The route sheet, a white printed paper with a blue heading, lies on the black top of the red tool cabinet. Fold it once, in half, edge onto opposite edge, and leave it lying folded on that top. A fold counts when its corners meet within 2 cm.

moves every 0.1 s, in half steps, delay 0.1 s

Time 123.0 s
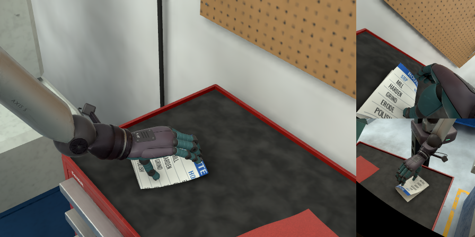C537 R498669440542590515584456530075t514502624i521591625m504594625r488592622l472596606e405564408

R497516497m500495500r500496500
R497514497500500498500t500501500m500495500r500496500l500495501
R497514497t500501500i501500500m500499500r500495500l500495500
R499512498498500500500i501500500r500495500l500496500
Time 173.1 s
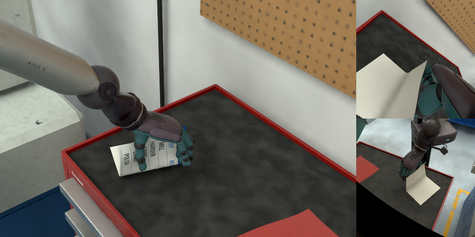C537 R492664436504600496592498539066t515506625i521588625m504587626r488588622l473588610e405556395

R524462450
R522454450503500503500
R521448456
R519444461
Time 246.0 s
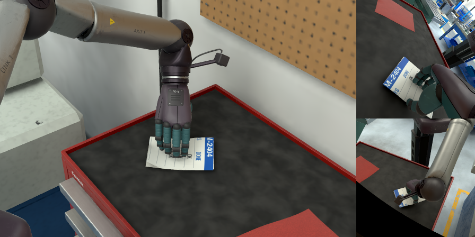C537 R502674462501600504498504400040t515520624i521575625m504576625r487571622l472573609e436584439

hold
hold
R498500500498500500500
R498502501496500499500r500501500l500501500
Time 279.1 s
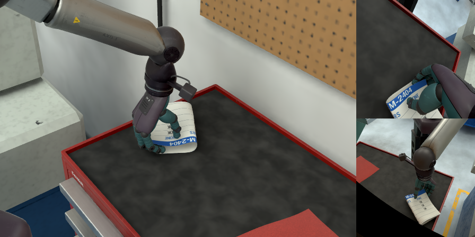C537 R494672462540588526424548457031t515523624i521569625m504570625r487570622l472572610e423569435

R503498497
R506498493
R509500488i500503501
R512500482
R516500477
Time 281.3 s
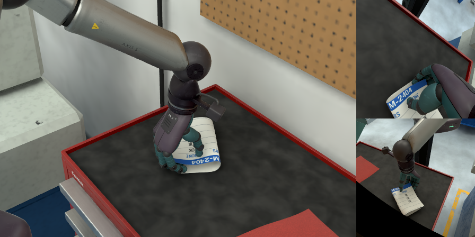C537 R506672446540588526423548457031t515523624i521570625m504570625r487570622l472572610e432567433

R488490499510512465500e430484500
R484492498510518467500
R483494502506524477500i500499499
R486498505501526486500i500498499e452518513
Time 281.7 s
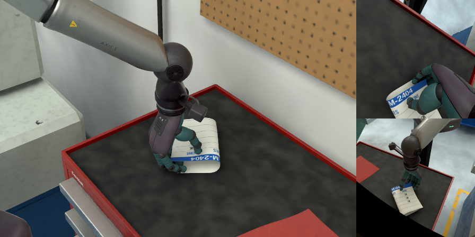C537 R506670446555579527430562464033t515523624i522572626m504570625r487570622l472572610e423565432

R492502508498528493500e445560532
R495500513499524498500i500499500e434600546
R495500519500518498500e431624547
R496496524500510498500e439628539
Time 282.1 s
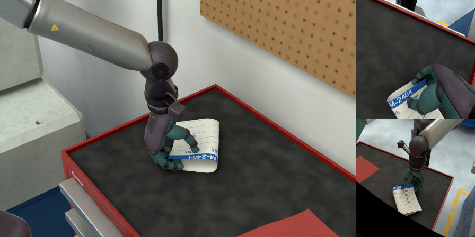C537 R504670447564575519430566474032t515523624i521571625m504570625r487570622l472572610e413573437

R499498522e458622529
R499498522e466616521
R498500516e479582511
hold
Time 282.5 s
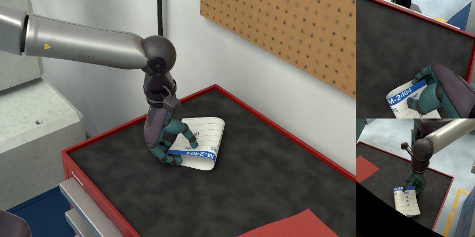C537 R504670451565574514429567478032t515523624i521570625m504570625r487570622l472572610e404594443

hold
hold
hold
R507500498501500502500
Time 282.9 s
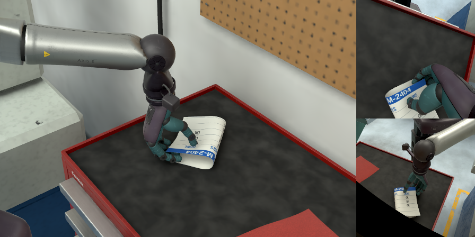C537 R503670452565574515429567478032t515523624i521570625m504570625r487570622l472572610e403599443

R513500497502498507500
R519500496501498515500
R521502499495498521500
R519504498492498527500
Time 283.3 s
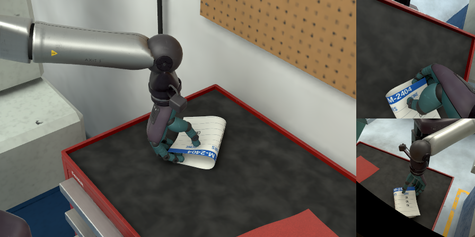C537 R505670452561577515426563478032t515523624i521570625m504570625r487570622l472572610e407598444

R515506499492498527500e567506504
R509506498495500521500e547518503
R504506499497500514500e528524503
hold
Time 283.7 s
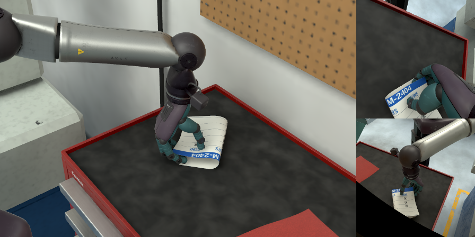C537 R507672452549586512418551475032t515523624i521570625m504570625r487570622l472572610e418598444

hold
hold
R499500498500494500500i499501500
R498500500500486500500
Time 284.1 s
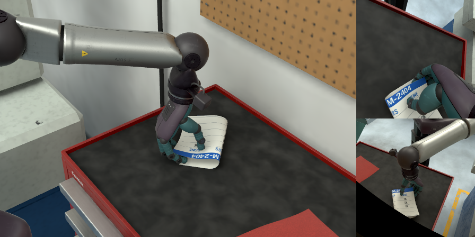C537 R507672453548587512417549474031t515523624i521569625m504569625r487570622l472572610e419600444

R498500500500478498500i499501501
R498498501500470498500
R498500501500466500500e494502501
R500500502500462500500
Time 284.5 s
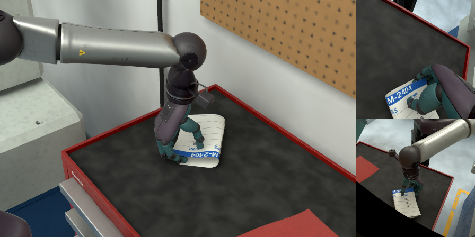C537 R507672453547587517420550465031t515523624i520569626m504570625r487570622l472572610e418599444

R500500500500462500500i501502500
R500500500500464500500
R500500500500476500500e494506501
hold
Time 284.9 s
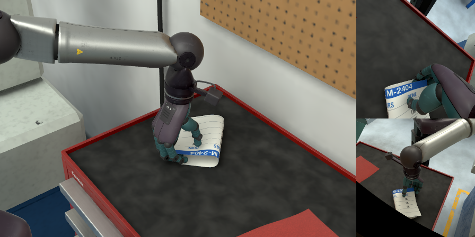C537 R506672454541587528431549447031t515523624i521569625m504570625r487570622l472572610e417599444

Ri500502500
Ri500502500
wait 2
R501500496506500499500
R501498494512500501500
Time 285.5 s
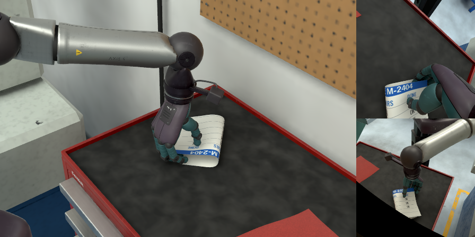C537 R506672454540587529433549445031t515523624i521570625m504570625r487570622l472572610e417600444

R504500493512498501500i500503501
R506500491
R512500486504494501500
R516500483502492500500
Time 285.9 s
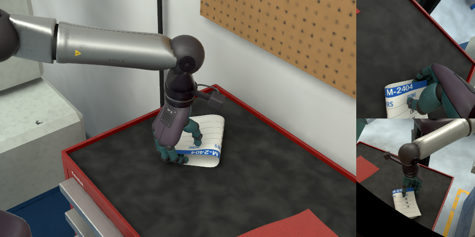C537 R507672454540585534433552447031t515523624i521569625m504570625r487570622l472572610e417598444

R522500478500490500500
R524500475500488500500
R528500470500486500500
R530500468500486500500
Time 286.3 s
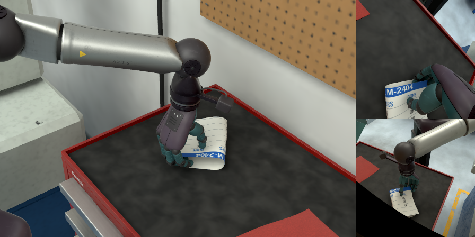C537 R510672451538585536436552444031t515523624i521569625m504570625r487570622l472572610e420598444

R530500468500486500500e525510500
R530500468500484500500e529508499
R530500468500484500500i501503500e527508498
R528500468500486498500
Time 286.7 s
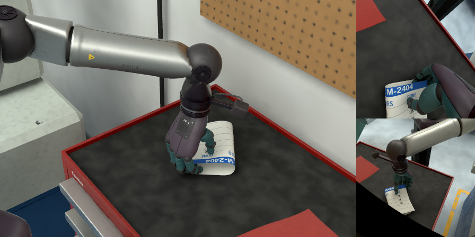C537 R514672446534585540441552439031t515523624i521569625m504570625r487570622l472572610e425598444

R525500471500486498500
R523500475500488500500
R517500479500490500500i500503501
R514500485
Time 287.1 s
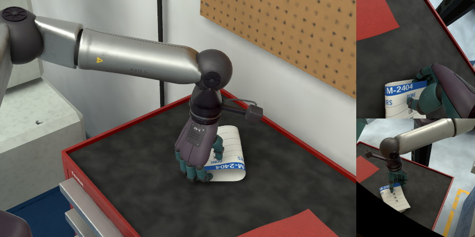C537 R519672441531585543446553434032t515523624i521570625m504570625r487570622l472572610e429598443

hold
hold
hold
hold
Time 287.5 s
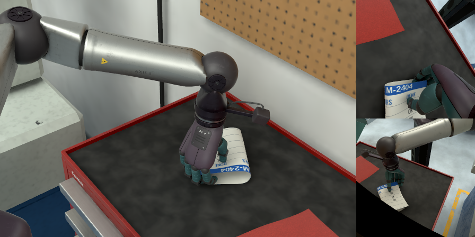C537 R521672439530585543448552433031t515523624i521570625m504570625r487570622l472572610e431598443

R504502501495494511500i500504500m500501500r500501500l500501500
R507504504488488524500
R509504506480488530500i500505500
R509506506472494530500
R506508508468498529500i500504501
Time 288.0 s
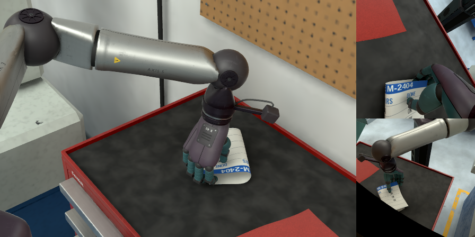C537 R521672440519590539446543427032t515523624i521570625m504571625r487571622l472573610e437598442

R507508506469502527500
R505508503474504525500e567514477
R503508503476504521500i500505501e566502475
R501508502481504518500e559500475
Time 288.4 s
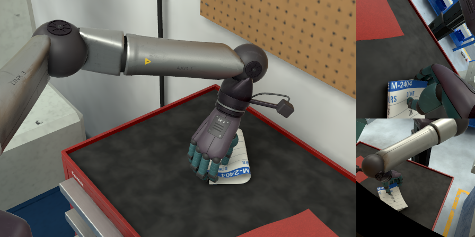C537 R522673440503597522441520422032t515523624i521570625m504571625r487571622l472573610e449602439

R502506500486504515500i501506502e553504478
R500504500491502510500i501507502
hold
hold
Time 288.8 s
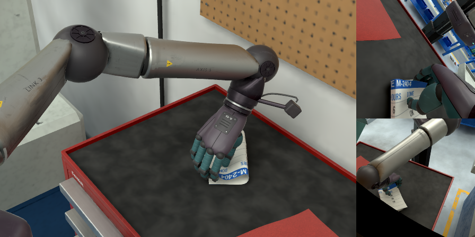C537 R522674441495599513439507421032t515523624i521570625m504571625r487571622l472573610e457602435

hold
R499508498497502503500
R500508500492502506500e524512487
R499508498492498506500i500507500e521506489
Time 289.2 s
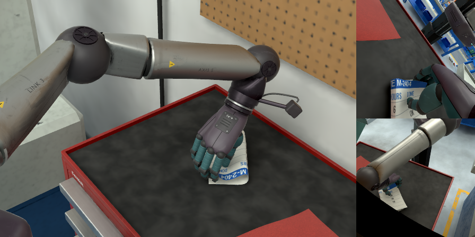C537 R522674441493599511438505421032t515523624i521570626m504571625r487571622l472573610e458603434

R494508492495494503500e505494497
R487506485498488500500t500499500
R481506477500482500500
R476504472500476500500i501506501
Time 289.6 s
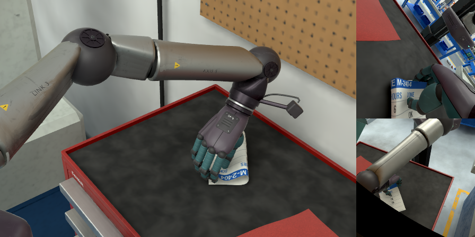C537 R522674440490599507441500419033t515523624i521571625m504571625r487571622l472573610e460602433

R471504466500470500500
R470504464500466500500
R468504462500464500500
R468504462500466500500
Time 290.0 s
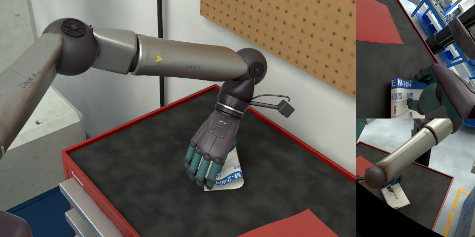C537 R518674435489599506455500411033t515522624i521571625m504571625r487571622l472573610e451599437

R469504466500470500500t501501500e440498521
R474504471500476500500i500506502e451498515
R481506477500482500500
R489506485500488500500
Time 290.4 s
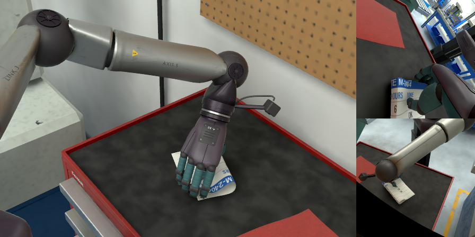C537 R514674430488599504470500405034t515523624i521572625m504571625r487571622l472573610e441598441

R494506490
hold
Ri500508501
hold
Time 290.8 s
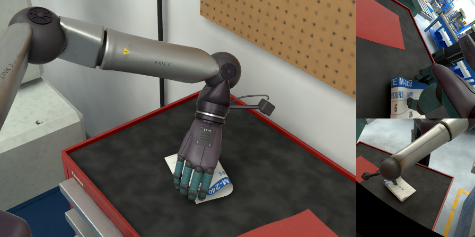C537 R512674428488599503477500403032t515523624i521570626m504571625r487571622l472573610e438597441

Ri500508501
hold
R497506497
R498506500496502501500
R498508501493502502500
Rt499500500
R498506500498500501500
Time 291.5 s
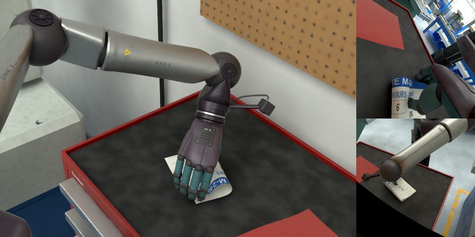C537 R512674428488599500477497403034t515523624i521574626m504571625r487571622l472573610e438598441

Rt499499501i500502500
Ri500501499
Ri500499499
Ri500495499
Ri500495500
hold
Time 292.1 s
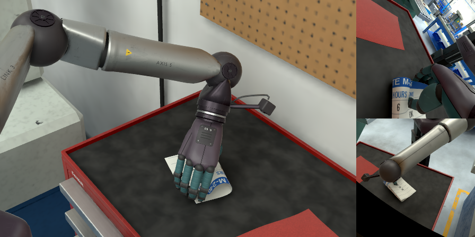C537 R512674428488599500477497403034t515524625i521573625m504571625r487571622l472573610e439598441

R498508500498506501500
R498508500496510501500t500497500m500501500r500501500l500501500
R500510498498516500500
R502508499498520500500t501495500i500502500m500502500r500502500l500502500
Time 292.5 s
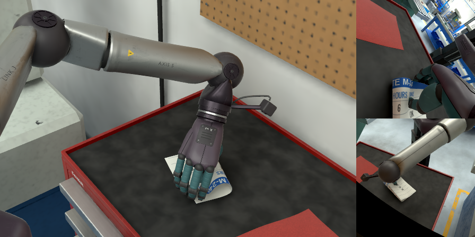C537 R512674428488599500473496404033t514524624i521571626m504571625r487572622l472574610e440598441

R506508499500524500500
R506508501500526502500t503492501i500503500m500503500r500503500l500503500
R508508502500526502500t504492501i500503500
R506506501500524500500t505491501
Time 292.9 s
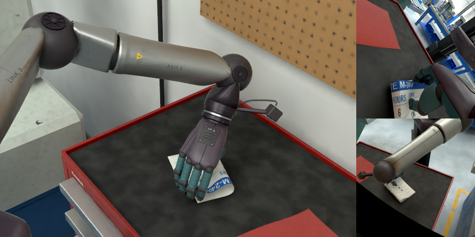C537 R513674429488599502460497408036t512522624i521573626m504574625r487575622l472576610e444599440

R506506501498516500500t506492501i500502500
Rt507492501
Ri500500499
R499508498t506494501i500499500
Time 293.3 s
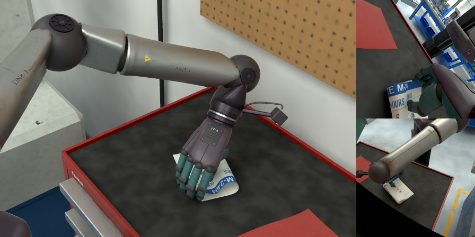C537 R514674429488599503453497412042t514518624i521576626m504575625r487576622l472577610e448599439

Rt506495501
Rt503500500r500495500l500495500
Rt501501500
Rt501502500r500495500
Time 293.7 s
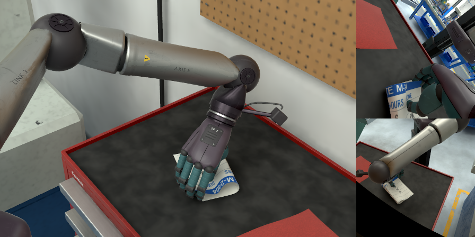C537 R514674429488599503453497412042t514517624i521575626m504575625r487574622l472576610e447599439

hold
R496502499499498494500
R496496499501494488500
R494496499501494488500
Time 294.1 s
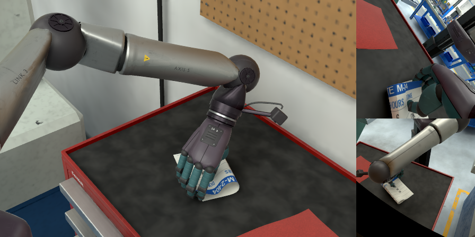C537 R514674429490599503453498412041t513518624i521575626m504575625r487570622l472572610e447598439

R496496499t501501500m500499500l500499500
R498498501499500496500
R500498502499502496500
R501500504499504496500t500501500i500499500r500499500l500499500
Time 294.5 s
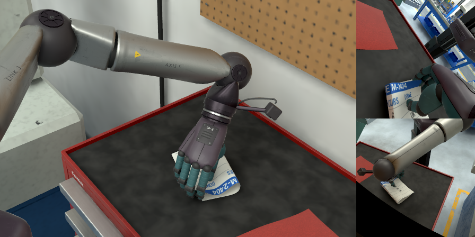C537 R514674429495600503455500411040t515520624i521575626m504574625r487570622l472572610e443597440

R499498504499506498500
R499498504499508498500m500499500
R501498504499510498500
R501500504500512498500t500501500
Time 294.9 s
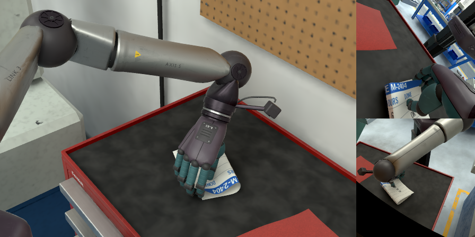C537 R514674430497600502452500412038t515520624i521574626m504573625r487569622l472571610e443598440

R501500504500514498500i500499500l500499500e511510498
R499500504500516498500r500499500
R499498506499518498500m500499500
R497498505499522498500t500501500
